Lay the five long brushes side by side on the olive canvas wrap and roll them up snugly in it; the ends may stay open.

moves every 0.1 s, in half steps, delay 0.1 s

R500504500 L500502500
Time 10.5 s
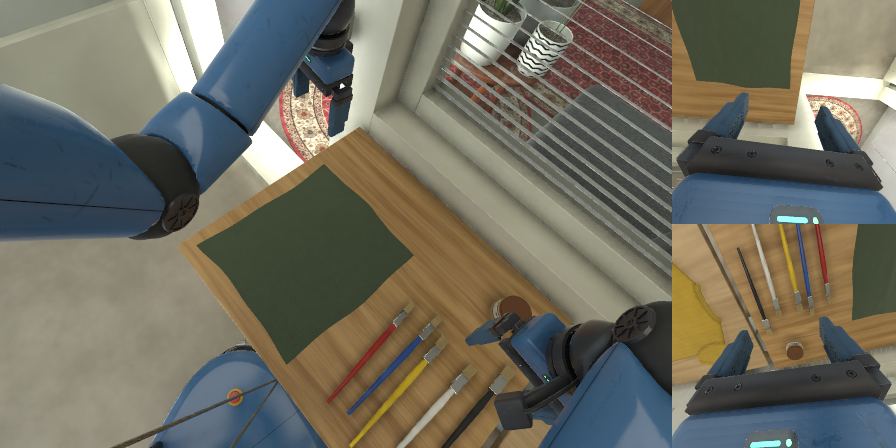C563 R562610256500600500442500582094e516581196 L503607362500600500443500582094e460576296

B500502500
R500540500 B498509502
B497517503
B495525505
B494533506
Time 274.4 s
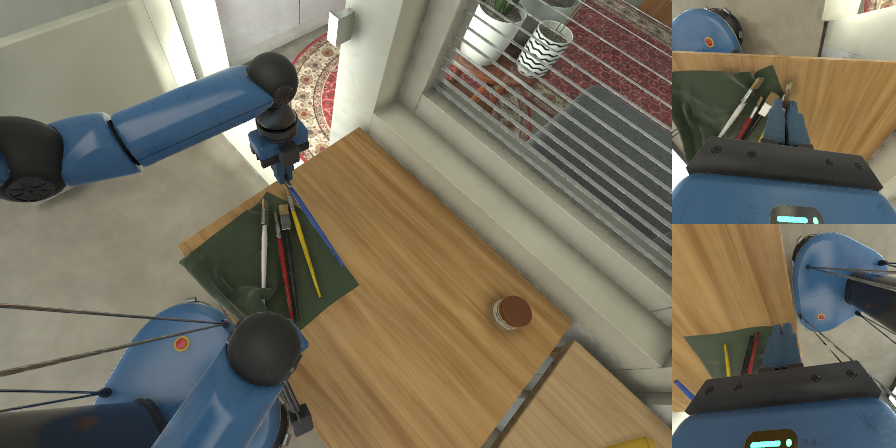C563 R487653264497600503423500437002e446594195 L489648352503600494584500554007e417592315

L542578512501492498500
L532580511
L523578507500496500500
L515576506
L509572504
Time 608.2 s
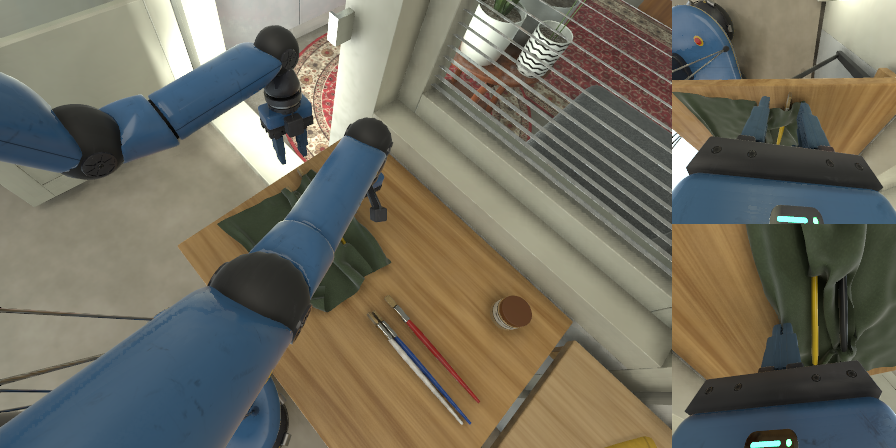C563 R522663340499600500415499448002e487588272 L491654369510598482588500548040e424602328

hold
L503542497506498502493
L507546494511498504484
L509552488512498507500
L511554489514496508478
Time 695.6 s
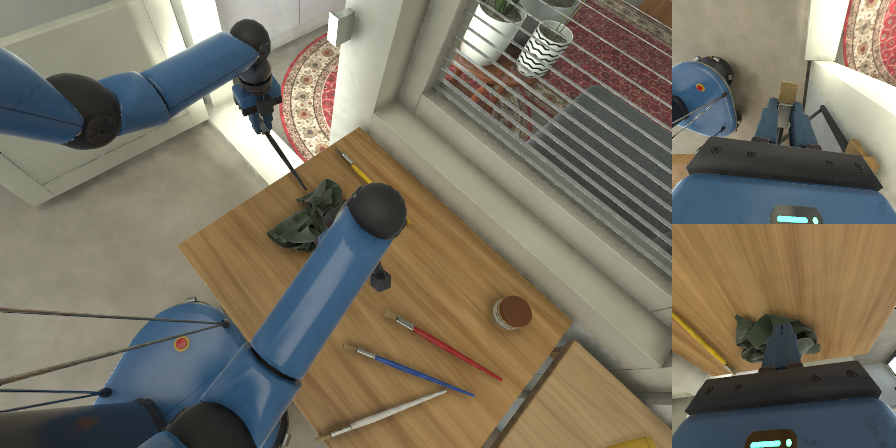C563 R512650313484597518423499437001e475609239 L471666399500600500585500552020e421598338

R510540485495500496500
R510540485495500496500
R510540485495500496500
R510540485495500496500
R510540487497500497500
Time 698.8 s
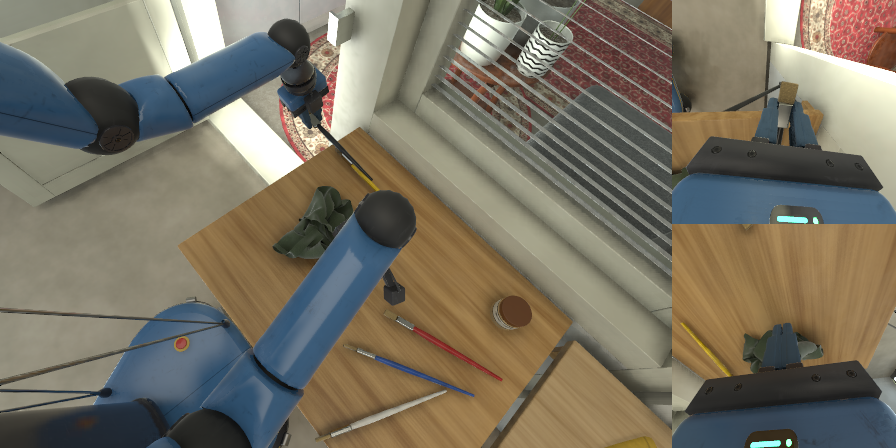C563 R517649305490599511423499437001e475609237 L503655396521596517576473560020e430596335

L559544471505498493500
L557544471504498495500
L553544469503498497500
L549544468503498497500
L542546469501500496500
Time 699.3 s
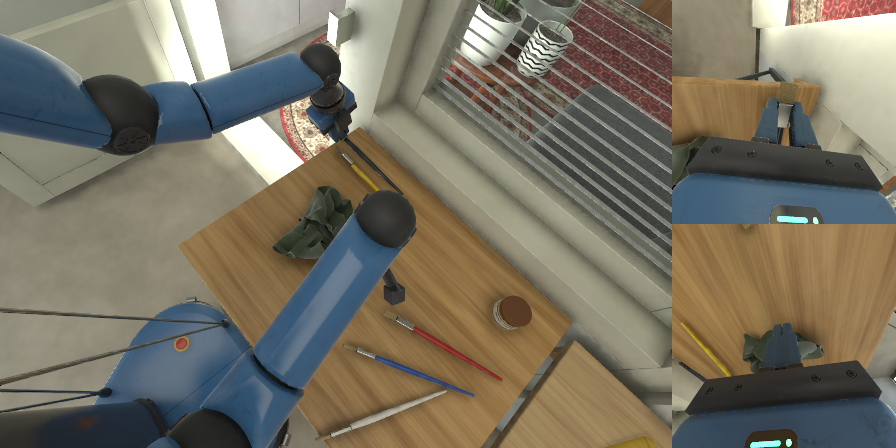C563 R517649305490599511423499437001e475609237 L519656388525594521573467560020e438593332

L534546475
L528544479
L522542483
L517544485
L511544487
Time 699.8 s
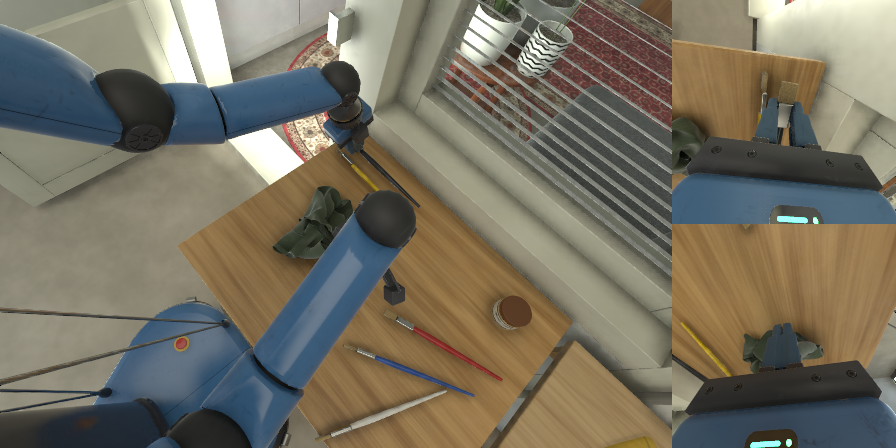C563 R517649305490599511423499437001e475609237 L527658382527594521573466560020e444589331

hold
hold
hold
L490540492499500504500
L482540485496498509500
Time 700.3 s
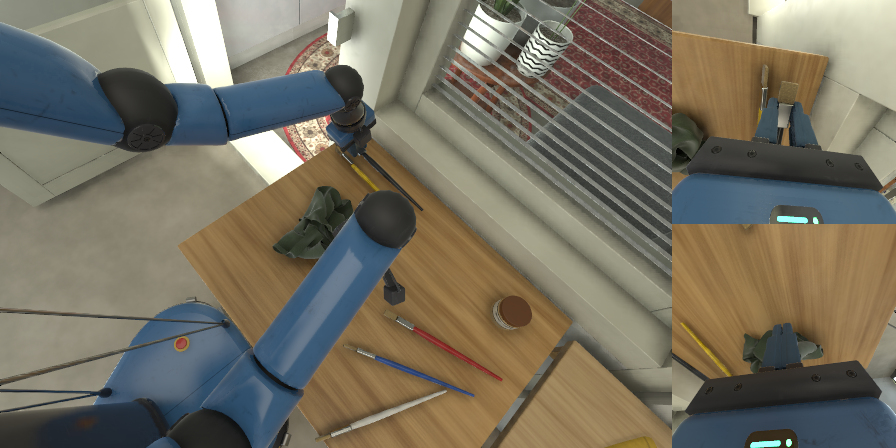C563 R517649305490599511423499437001e475609237 L528658380526594521573466560020e445588331

L478540480495498513500
L475540482495498513500
L473544481495500513500
L473548481495500513500
L479550483495498513500
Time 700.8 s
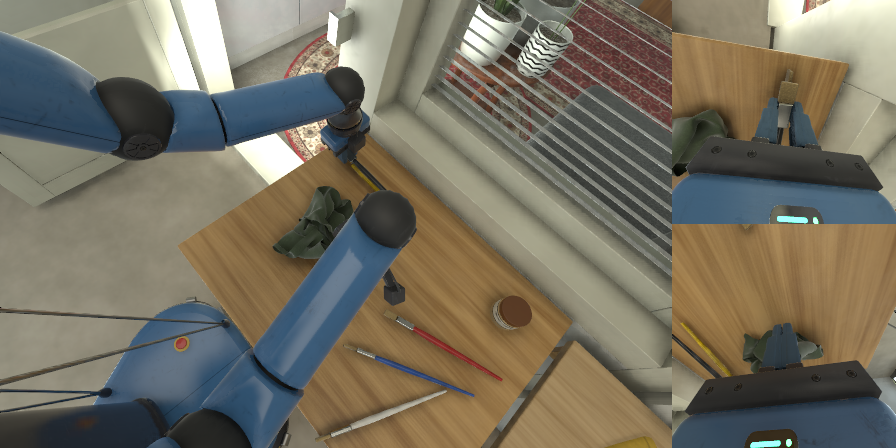C563 R517649305490599511423499437001e475609237 L522659375515597517575477562020e444590329

L484552487496498511500
L487552489497500507500
L488554491498500506500
L491554494
L496552499
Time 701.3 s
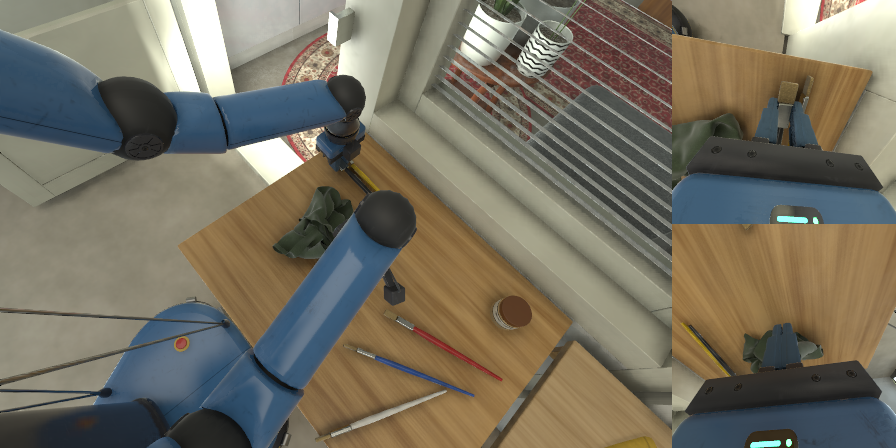C563 R517649305490599511423499437001e475609237 L518663372507599514576485563020e445589328

L496550499
L498548499
L501548498
L501546498
L500544500
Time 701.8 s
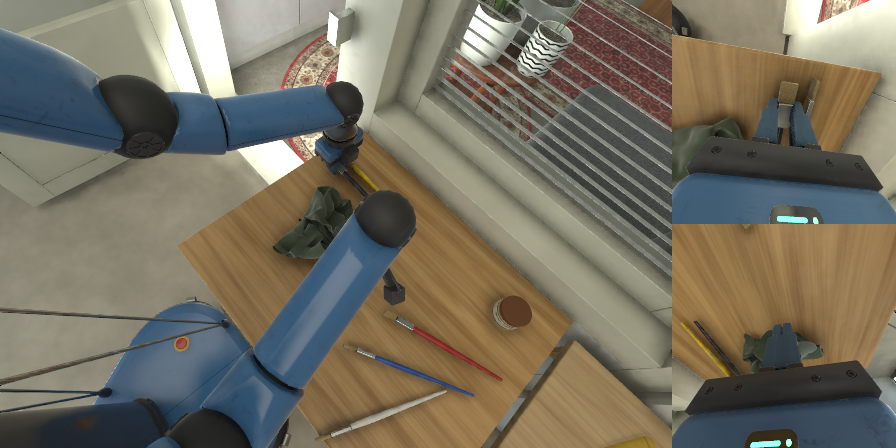C563 R517649305490599511423499437001e475609237 L517666372507599514576485563020e445589329

L500544500
hold
hold
hold
L500538500499500502515
L500540500499500502507
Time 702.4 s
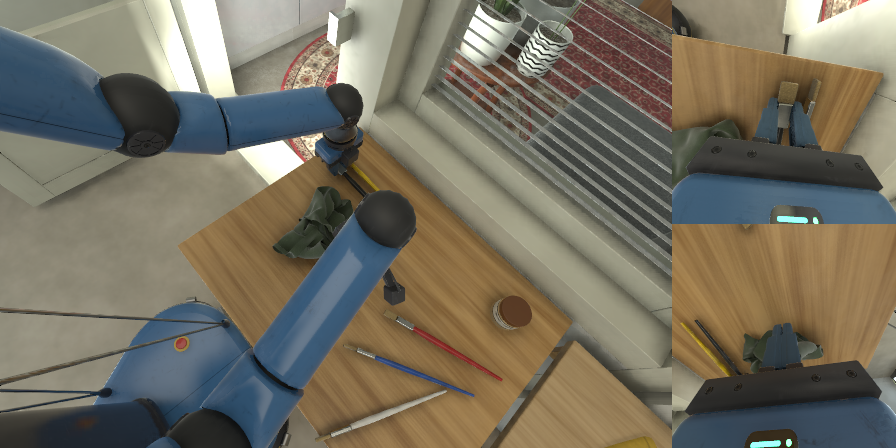C563 R517649305490599511423499437001e475609237 L517667372507599514576486563020e446588329

hold
hold
hold
hold
hold
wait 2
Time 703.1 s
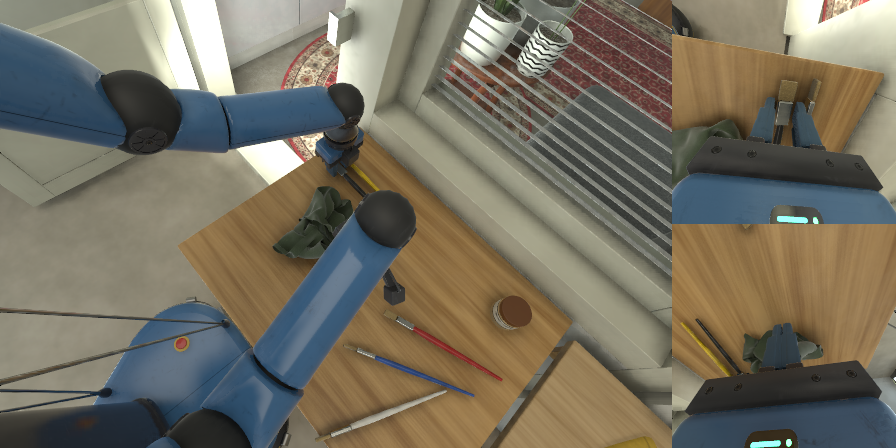C563 R517649305490599511423499437001e475609237 L517667372506599514576486563027e447587329

hold
L498528499
L496516499499500497503
L491508496
L487502495496500499508
L484500492497502497500
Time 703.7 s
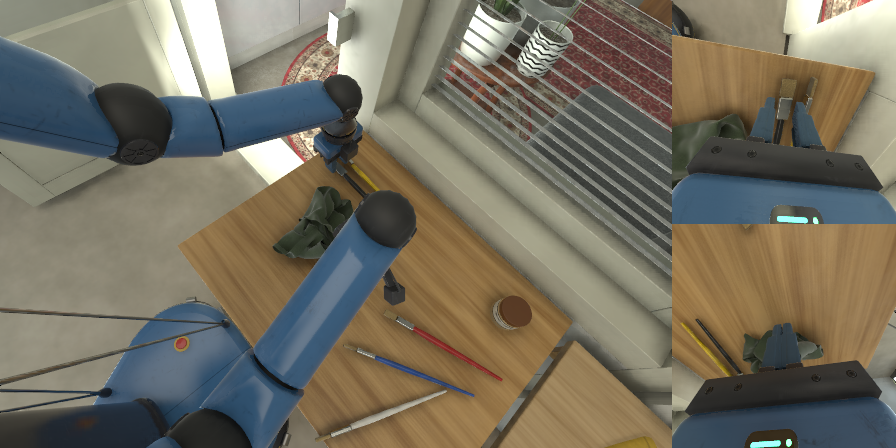C563 R517649305490599511423499437001e475609237 L516661371507599513576486563027e443591328

L477502489495502496516
L467506485494500498500
L462508483495500496509
L455512478495502496500
L452514475493502495509
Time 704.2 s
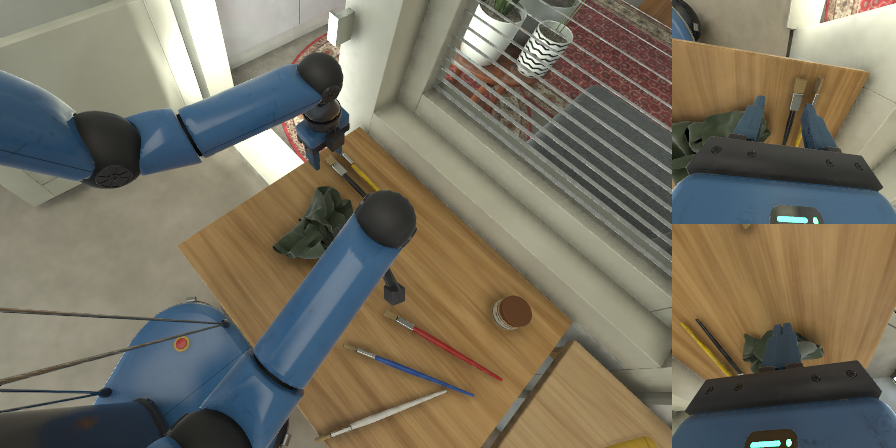C563 R517649305490599511423499437001e475609237 L508651368512599509576485563052e433599324

L450522474493500495500
L449530471494500498509
L452534470494502498500
L453536471494502498506
L458540475496500499500
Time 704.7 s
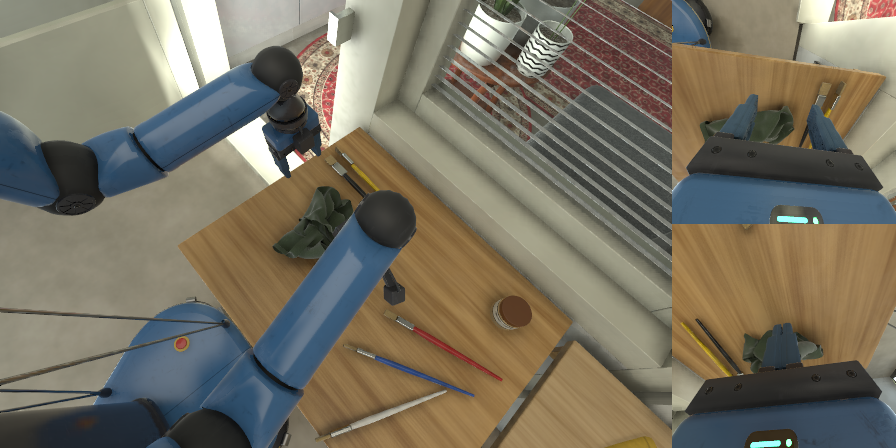C563 R517649305490599511423499437001e475609237 L494647360515599504577486563076e419607317

L465542480498500499504
L472542483498500499500
L480542486
L488542491
hold
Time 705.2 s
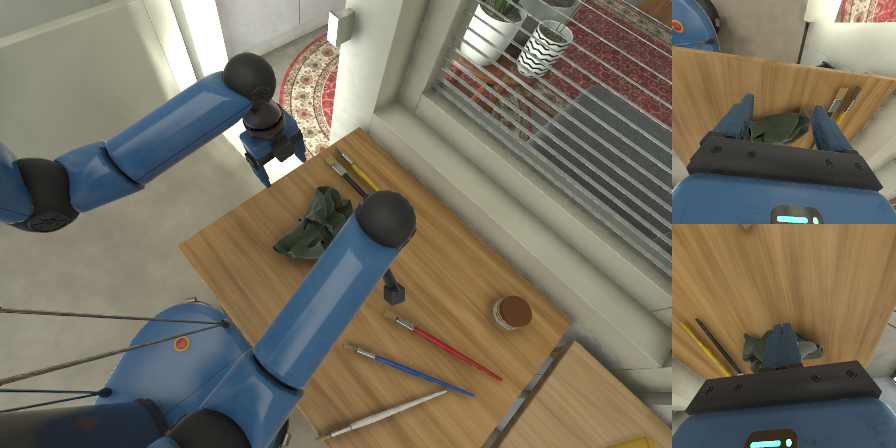C563 R517649305490599511423499437001e475609237 L486648355516599502576486563080e410610313

hold
hold
L503544499494500498497
L504550495489502496493
L506558491484502496500
L506562490481502495488
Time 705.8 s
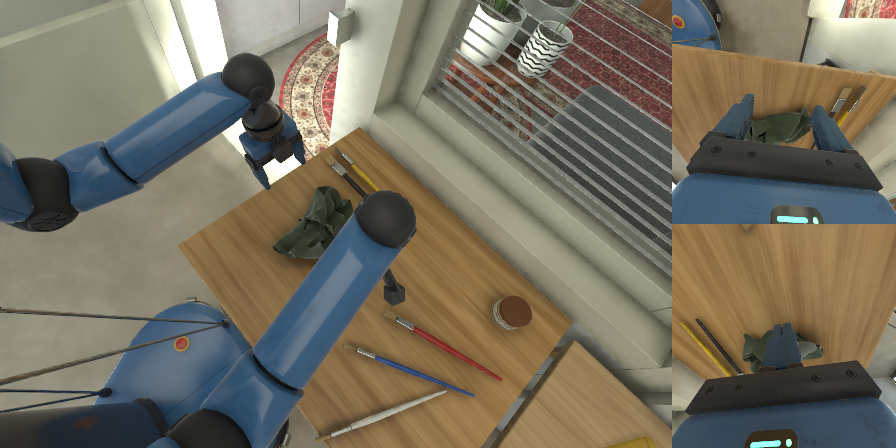C563 R517649305490599511423499437001e475609237 L487649355518598498577487563080e410610313

L507564488477502493500
L508566484478502491496
L508564484478500491500
L508562484478500491497
L510562485482500491500
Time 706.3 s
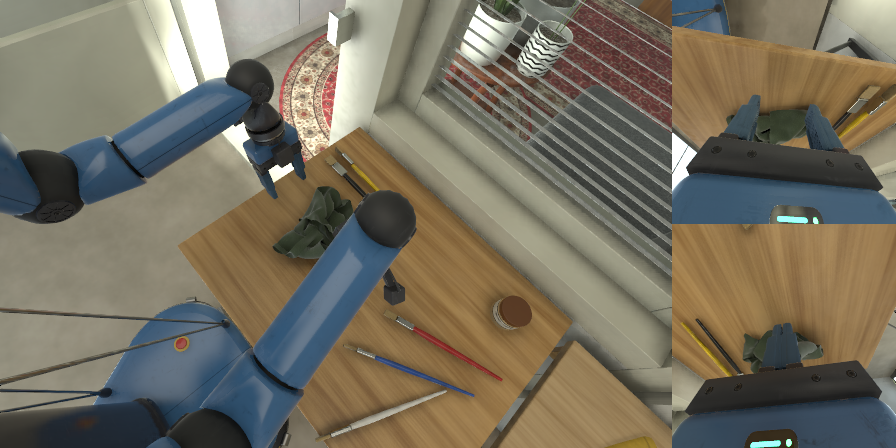C563 R517649305490599511423499437001e475609237 L489656351524595478577496564064e411609316

L510560485484500492500
L507554488487500495500
L505550493491500496500
L503544497495500496500
L501540498499500497503
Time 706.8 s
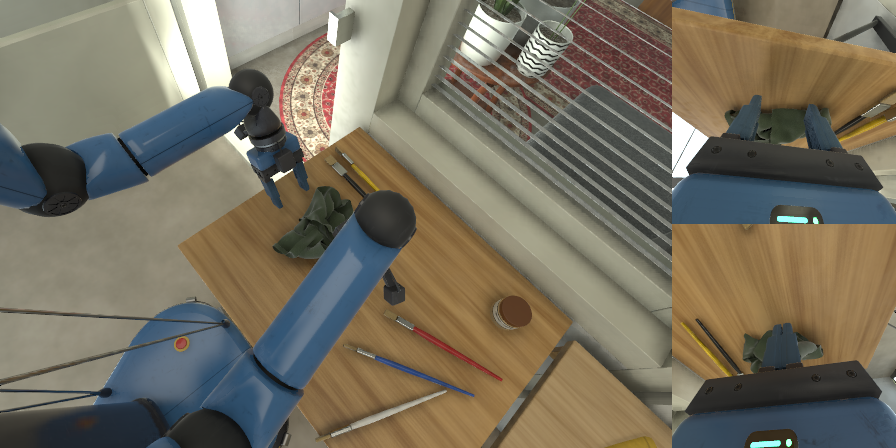C563 R517649305490599511423499437001e475609237 L491661348529589465577500564061e412608318

hold
hold
hold
L500540500500500500496
hold
